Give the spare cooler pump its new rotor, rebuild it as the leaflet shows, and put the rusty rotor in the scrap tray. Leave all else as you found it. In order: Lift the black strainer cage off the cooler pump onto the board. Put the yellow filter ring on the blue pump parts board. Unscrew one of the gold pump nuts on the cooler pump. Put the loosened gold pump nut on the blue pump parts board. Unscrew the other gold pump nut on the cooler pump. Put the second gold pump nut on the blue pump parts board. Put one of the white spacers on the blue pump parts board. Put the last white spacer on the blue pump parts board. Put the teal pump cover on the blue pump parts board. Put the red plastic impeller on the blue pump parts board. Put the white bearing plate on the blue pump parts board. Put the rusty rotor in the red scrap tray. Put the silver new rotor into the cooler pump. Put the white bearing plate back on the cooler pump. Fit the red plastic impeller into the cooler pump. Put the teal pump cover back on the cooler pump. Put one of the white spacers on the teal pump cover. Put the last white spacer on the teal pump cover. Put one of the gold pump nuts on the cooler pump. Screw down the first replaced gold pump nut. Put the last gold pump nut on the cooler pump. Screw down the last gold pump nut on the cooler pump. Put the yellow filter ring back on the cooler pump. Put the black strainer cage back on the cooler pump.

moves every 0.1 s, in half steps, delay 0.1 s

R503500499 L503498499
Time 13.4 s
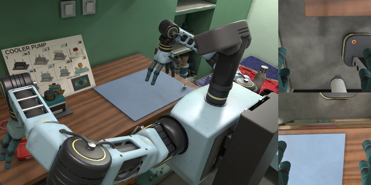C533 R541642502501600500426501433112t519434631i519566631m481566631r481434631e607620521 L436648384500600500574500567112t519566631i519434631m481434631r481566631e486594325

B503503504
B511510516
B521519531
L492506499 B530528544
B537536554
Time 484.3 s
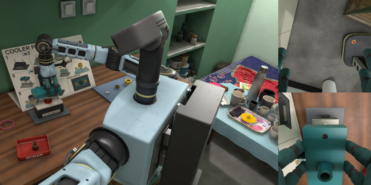C533 R416669497500600501560501420052t519467630i519535631m481535631r481466631e491627505 L401648327500600500544500590112t519566631i519434631m481434631r481566631e470593291

R506498502
hold
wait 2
R504500501
R504504499
R504506499
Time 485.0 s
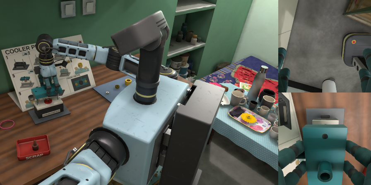C533 R416669497500600501560501420052t519467630i519535631m481535631r481466631e491627506 L401648327500600500544500590112t519566631i519434631m481434631r481566631e470593291

R504506499
R504504499
hold
hold
hold
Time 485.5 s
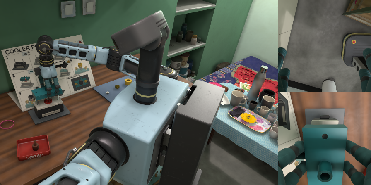C533 R416670497500600501560501420052t519467630i519535631m481535631r481466631e491628506 L401648327500600500544500590112t519566631i519434631m481434631r481566631e470593291

R504500501
R504502501
R502504501
R502504501
R502504501
R504504501
R504504501
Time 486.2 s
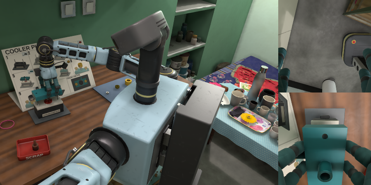C533 R416671497500600501560501420052t519467630i519535631m481535631r481466631e491628506 L401648327500600500544500590112t519566631i519434631m481434631r481566631e470593291

R504504501
hold
R504504501
R504504501
R504504501
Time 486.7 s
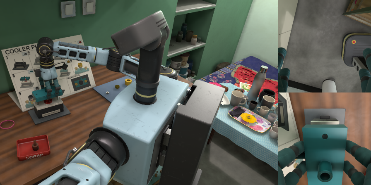C533 R416672497500600501560501420052t519467630i519535631m481535631r481466631e491629506 L401648327500600500544500590112t519566631i519434631m481434631r481566631e470593291

R502504501
R503504499
R503504499
R504504499
R504504501
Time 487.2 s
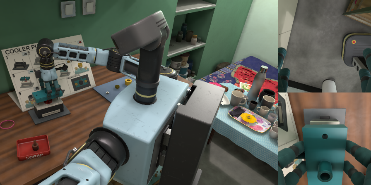C533 R416673497500600501560501420052t519467630i519535631m481535631r481466631e492629506 L401648327500600500544500590112t519566631i519434631m481434631r481566631e470593291

hold
hold
R502498501
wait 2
R504500501
R504504501
R504508501
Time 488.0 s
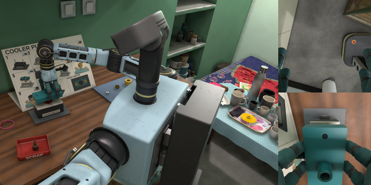C533 R416674497500600501560501420052t519467630i519535631m481535631r481466631e492630506 L401648327500600500544500590112t519566631i519434631m481434631r481566631e470593291

R502510501
R502510501
R502508501
R504508501
R504508501
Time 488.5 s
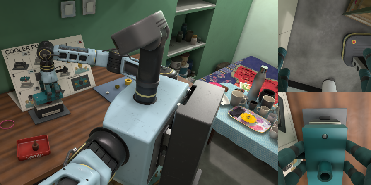C533 R416676497500600501560501420052t519467630i519535631m481535631r481466631e492630506 L401648327500600500544500590112t519566631i519434631m481434631r481566631e470593291

R504510501
R502510501
R502508501
R502508501
R504508501
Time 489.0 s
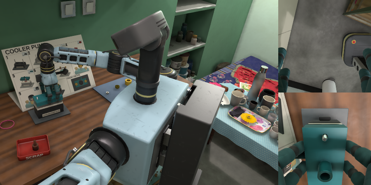C533 R416679497500600501560501420052t519467630i519535631m481535631r481466631e492632506 L401648327500600500544500590112t519566631i519434631m481434631r481566631e470593291

R504508501
R504506501
R504504501
R502504501
R502504501
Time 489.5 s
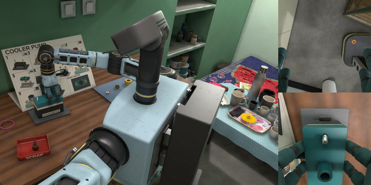C533 R416681497500600501560501420052t519467630i519535631m481535631r481466631e492632506 L401648327500600500544500590112t519566631i519434631m481434631r481566631e470593291

R503504499
R504504499
R504504501
R502506501
R502498501
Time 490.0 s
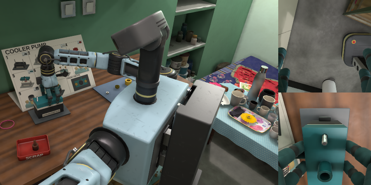C533 R416682497500600501560501420052t519467630i519535631m481535631r481466631e492633506 L401648327500600500544500590112t519566631i519434631m481434631r481566631e470593291

hold
hold
hold
hold
hold
Rt500507499i500488498m500488498r500511498
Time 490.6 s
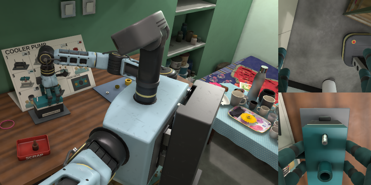C533 R416681497500600501560501420053t519466631i519535631m481535631r481466631e492633506 L401648327500600500544500590112t519566631i519434631m481434631r481566631e470593291

Rt500501500i500499500m500499500r500501500
Rt500498500i500502500m500502500r500498500
Rt500496500i500504500m500504500r500496500
Rt500491500i500509500m500509500r500491500
Rt500487500i500512500m500512500r500487500
Rt500490500i500508500m500509500r500490500
Rt500495500m500504500r500495500
Rm500501500
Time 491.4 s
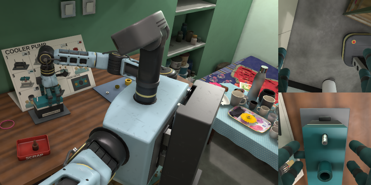C533 R416681497500600501560501420077t519454631i519546631m481546631r481454631e492633506 L401648327500600500544500590112t519566631i519434631m481434631r481566631e470593291

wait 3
R504492501
R504478501
R502458501
R503438499
R503428499
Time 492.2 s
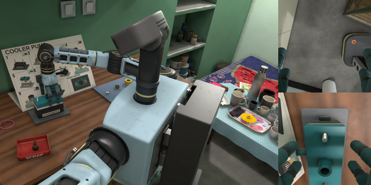C533 R416678497500600501560501420078t519452631i519547631m481547631r481453631e492631506 L401648327500600500544500590112t519566631i519434631m481434631r481566631e470593291

R503434499
R503452499
R502476501
hold
hold
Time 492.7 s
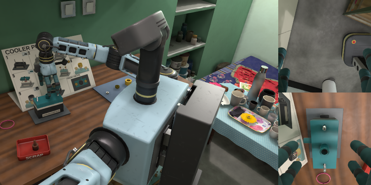C533 R416666497500600501560501420078t519452631i519547631m481547631r481453631e491626506 L401648327500600500544500590112t519566631i519434631m481434631r481566631e470593291

hold
Ri500501500m500501500r500499500
Rt500495501i500505501m500505501r500495501
Rt500489501i500512501m500512501r500488501
Rt500484500i500516500m500516500r500484500
Rt500486499i500515499m500514499r500485499
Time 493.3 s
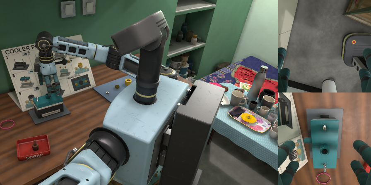C533 R416666497500600501560501420093t519445632i519554632m481554632r481446632e491626506 L401648327500600500544500590112t519566631i519434631m481434631r481566631e470593291

Rm500509499
Rt500497500
hold
hold
R521498512t500512500i500488500m500489500r500512500
R543496524500498500500i500487500m500487500r500513500
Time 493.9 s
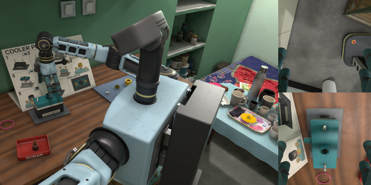C533 R416666497500600501560501420112t519434631i519566631m481566631r481434631e491626506 L401648327500600500544500590112t519566631i519434631m481434631r481566631e470593291

R569496539500496500500t500511500i500488500m500488500r500512500
R590496551500494500500t500511500i500489500m500489500r500511500
R612498561498494499500t500511498i500488498m500489498r500512498
R625502567499494497500t500511494i500488494m500489494r500512494
R633508568499494497500t500513487i500487488m500488488r500513488
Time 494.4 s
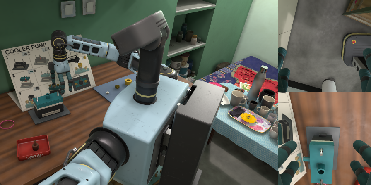C533 R431666505499600502563502422081t519452631i519549631m481549631r481451631e505628516 L401648327500600500544500590112t519566631i519434631m481434631r481566631e470593291

R636516565t500516483i500484483m500483483r500516483
R638528559t500513486i500486485m500486485r500514485
R636540554499498497500t500509490i500489489m500489489r500511489
R636548548t500507495i500491493m500491493r500509493
R635552545t500501500i500498499m500498499r500502499
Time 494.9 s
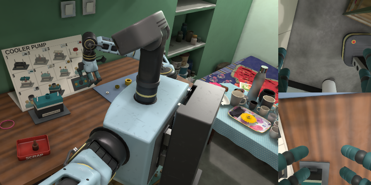C533 R461670519499600502565502424039t519473612i519528613m481528613r481472613e536628525 L401648327500600500544500590112t519566631i519434631m481434631r481566631e469593291

R633556543t500503498i500495497m500494497r500505497
R625562542t500502499i500498499m500498499r500502499
R600576535t500502498i500499498m500499498r500501498
R574588526t500501499i500499499m500499499r500501499
R541584515t500501500
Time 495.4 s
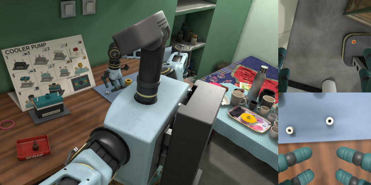C533 R488684528499600501565501424030t519477609i519523609m481523610r481477609e564622521 L402648327500600500544500590112t519566631i519434631m481434631r481566631e469593291

R519568507i500499500
R508540503
R503518499
R503504499
hold
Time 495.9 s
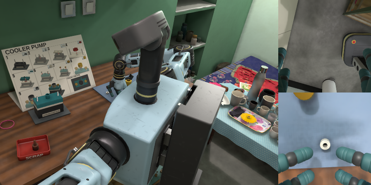C533 R493697530500600501565501424028t519478609i519522609m481522609r481478609e566622520 L401648327500600500544500590112t519566631i519434631m481434631r481566631e469593291

hold
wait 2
R501498498
R499498497
hold
hold
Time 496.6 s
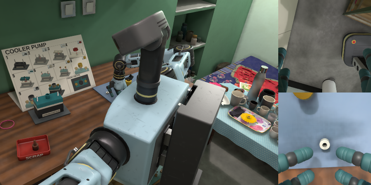C533 R493697530500600501565501424028t519478609i519522609m481522609r481478609e566622520 L401648327500600500544500590112t519566631i519434631m481434631r481566631e469593291

hold
R503504499
R503508499
R502514501
R502516501
R502516501
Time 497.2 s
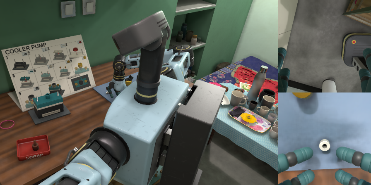C533 R493699530500600501565501424028t519478609i519522609m481522609r481478609e566622520 L401648327500600500544500590112t519566631i519434631m481434631r481566631e469593291

R502512501
hold
R503502499
hold
hold
hold
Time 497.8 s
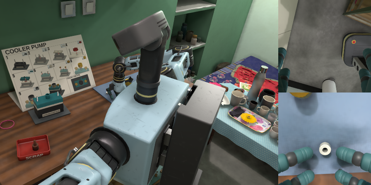C533 R493701530500600501565501424028t519478609i519522609m481522609r481478609e565623520 L401648327500600500544500590112t519566631i519434631m481434631r481566631e469593291

hold
R500502500
R500504500
hold
R503504499
R503504499
R503506499
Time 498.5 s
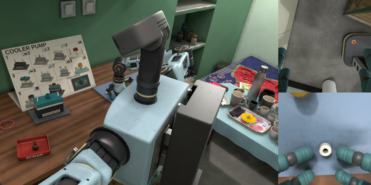C533 R493702530500600501565501424028t519478609i519522609m481522609r481478609e565623520 L401648327500600500544500590112t519566631i519434631m481434631r481566631e469593291

R502504501
R502504501
R502504501
R503504499
R503498499
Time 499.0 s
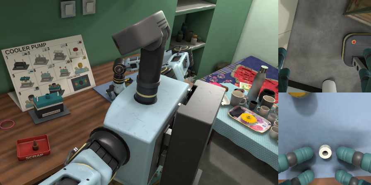C533 R493703530500600501565501424028t519478609i519522609m481522609r481478609e565623520 L401648327500600500544500590112t519566631i519434631m481434631r481566631e469593291

hold
hold
R500500500
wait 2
Rt500505500i500495500m500495500r500505500
hold
Rt500505500i500495500
Rt500505500i500495500m500495500r500505500
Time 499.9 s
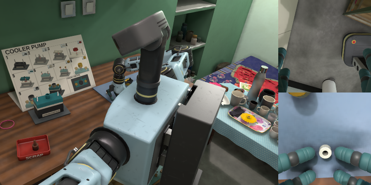C533 R493703530500600501565501424024t519480609i519520609m481520609r481480609e565623520 L401648327500600500544500590112t519566631i519434631m481434631r481566631e469593291

Rt500505500i500495500m500495500r500505500
R503500499t500505500i500495500
Rt501500500i500500501m500495500r500505500
Rt500499500i500501500m500495501r500505501
R502502501r500505500
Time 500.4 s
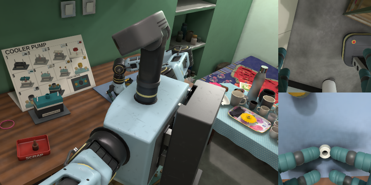C533 R493703530500600501565501424012t519487610i519514610m481513609r481487609e565623520 L401648327500600500544500590112t519566631i519434631m481434631r481566631e469593291

Rm500495500r500505500
Rm500495500r500505500
Rt500501500i500499500m500499500r500501500
Rt500502498i500497498m500499498r500501498
Rt500503498i500495497m500498497r500502497
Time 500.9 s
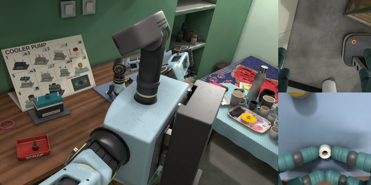C533 R493703530500600501565501424013t519486609i519515609m481507609r481493609e565623520 L401648327500600500544500590112t519566631i519434631m481434631r481566631e469593291

hold
R501498498i500496498m500497498r500503498
hold
Rr500502499
R502496501m500498499
R502480501
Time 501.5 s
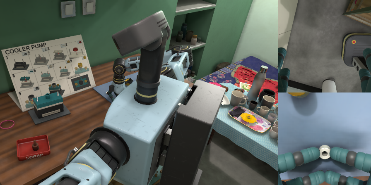C533 R493703530500600501565501424011t519487608i519514608m481506607r481494607e565623520 L401648327500600500544500590112t519566631i519434631m481434631r481566631e469593291

R501462498
R495436496
R486420493
R463412485500502500500
R438418476
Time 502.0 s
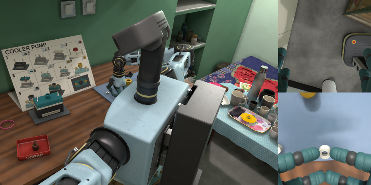C533 R492693530500600501565501424011t519487608i519514608m481506608r481494608e566621520 L401648327500600500544500590112t519566631i519434631m481434631r481566631e469593291

R416434468500502500500
R401448461500502500500
R396458459500504500500
R393460460
R395462461500504500500
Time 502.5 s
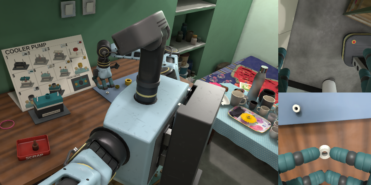C533 R472678522500600501563501423011t519487608i519514608m481506608r481494608e550628524 L401648327500600500544500590112t519566631i519434631m481434631r481566631e469593291

R393464460499504502500e383514495
R394466458
R393468456501504503500
R393472449
R395480444
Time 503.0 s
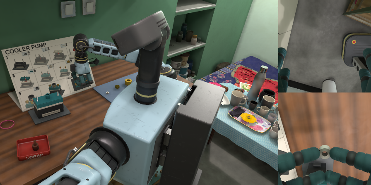C533 R450671515500600501561500421011t519487608i519514608m481506608r481494608e524631523 L401648327500600500544500590112t519566631i519434631m481434631r481566631e469593291

R396488440
R397496436
R401500433
R401502433
R401502433501500503500
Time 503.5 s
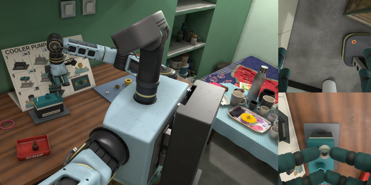C533 R423669500501600501561500421011t519487608i519514608m481506608r481494608e499630512 L401648327500600500544500590112t519566631i519434631m481434631r481566631e470593291

R402502436
R409506440
R423514447
R451526466
R476532483
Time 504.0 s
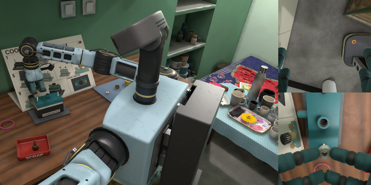C533 R403670486501600501561500421011t519487608i519514608m481506608r481494608e479625491 L401648327500600500544500590112t519566631i519434631m481434631r481566631e470593291

R492526497
hold
hold
hold
hold
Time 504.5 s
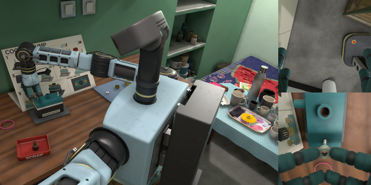C533 R401674485500600501561501421011t519487608i519514608m481506608r481494608e477626486 L401648327500600500544500590112t519566631i519434631m481434631r481566631e470593291

hold
hold
R508500503
hold
hold
hold
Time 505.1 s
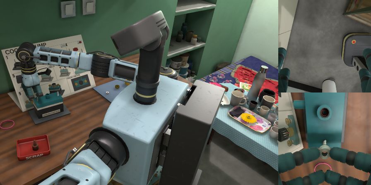C533 R401675485500600501561501421011t519487608i519514608m481506608r481494608e477626487 L401648327500600500544500590112t519566631i519434631m481434631r481566631e470593291

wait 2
R502502501
R503504499
R503506499
R503506499
R502506501
R502504501
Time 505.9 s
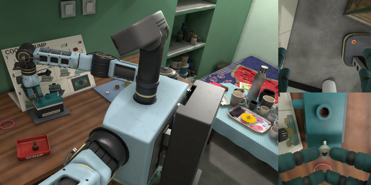C533 R401676485500600501561501421011t519487608i519514608m481506608r481494608e477627487 L401648327500600500544500590112t519566631i519434631m481434631r481566631e470593291

R504504501
R504504501
R504504501
R504504501
R504504501
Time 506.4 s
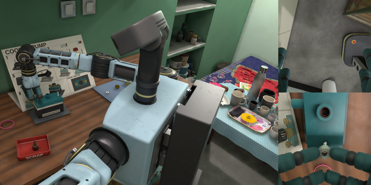C533 R401677486500600501561501421011t519487608i519514608m481506608r481494608e477627487 L401648327500600500544500590112t519566631i519434631m481434631r481566631e470593291

R504504501
R504506501
R504508499
R504510499
R504510501
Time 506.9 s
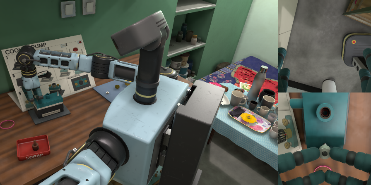C533 R401678486500600501561501421011t519487608i519514608m481506608r481494608e477628487 L401648327500600500544500590112t519566631i519434631m481434631r481566631e470593291

R504510501
R502510501
R502510501
R504510501
R504508501
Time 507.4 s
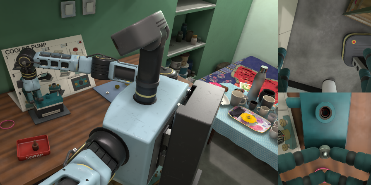C533 R401681486500600501561501421011t519487608i519514608m481506608r481494608e477629486 L401648327500600500544500590112t519566631i519434631m481434631r481566631e470593291

R504506501
R503504499
R503504499
R504504501
R504504501
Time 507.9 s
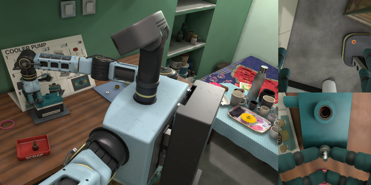C533 R401683485500600501561501421011t519487608i519514608m481506608r481494608e477630486 L401648327500600500544500590112t519566631i519434631m481434631r481566631e470593291

R504498501
hold
hold
hold
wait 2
Ri500498499m500499499r500501499
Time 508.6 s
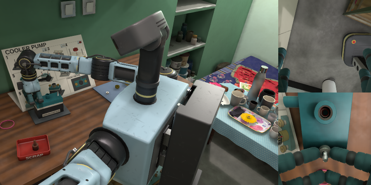C533 R401683485500600501561501421011t519487608i519514608m481506608r481494608e477630486 L401648327500600500544500590112t519566631i519434631m481434631r481566631e470593291

R504498501t500501500i500499500m500499500r500501500
R504496501t500498500i500502500m500502500r500498500
R504494501t500496500i500504500m500504500r500496500
R504488499t500490500i500509500m500514500r500487500
R504480499t500491500i500510500m500513501r500487501
R503468499t500495500i500505500m500511501r500489501
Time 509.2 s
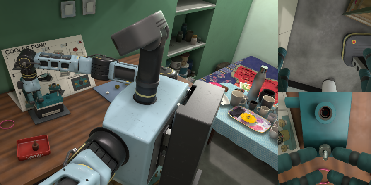C533 R401681486500600501561501421023t519480609i519519609m481514608r481487608e477629486 L401648327500600500544500590112t519566631i519434631m481434631r481566631e470593291

R502460501
R504454501i500499500
R504454499
R504468499
R504484499
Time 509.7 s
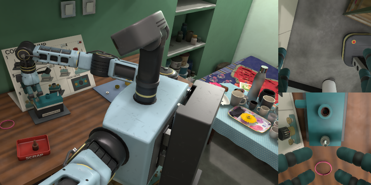C533 R401673485500600501561501421029t519477608i519523609m481522609r481478609e477626487 L401648327500600500544500590112t519566631i519434631m481434631r481566631e470593291

hold
hold
hold
R519492513
R536484525
R559478544
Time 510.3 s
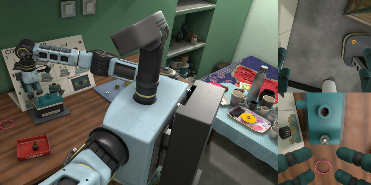C533 R401671486500600501561501421029t519477608i519522609m481522609r481478609e477625487 L401648327500600500544500590112t519566631i519434631m481434631r481566631e470593291

R576478561
R594484576498498499500
R606494584499496497500
R613500589499496497500
R616504592499496497500
